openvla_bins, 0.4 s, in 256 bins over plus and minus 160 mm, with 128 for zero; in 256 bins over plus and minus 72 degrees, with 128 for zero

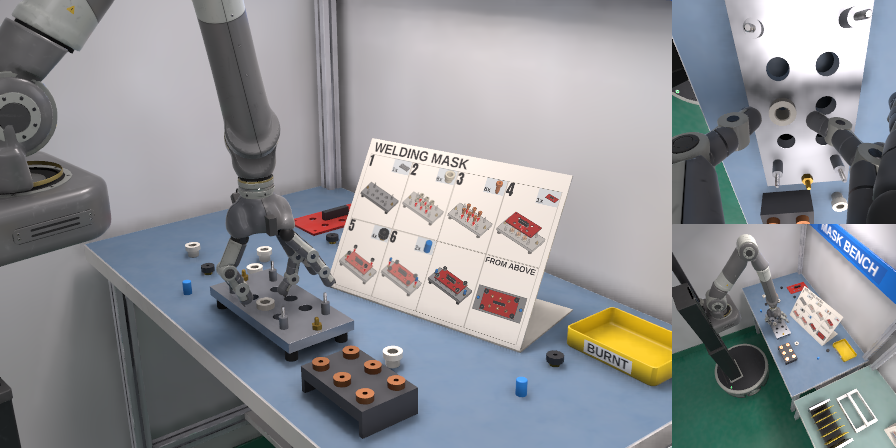R -124 111 1428, 4 93 36, 89 -20 40, 46, tips 0 -36 176, 30 108 170, 0 34 178, -30 109 169. Base. Camera 685, -3 -93 -36

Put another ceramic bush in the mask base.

128 126 127 128 128 128 82 128 128 128 128 137 120 128 128 128 128 136 122 128 128 128
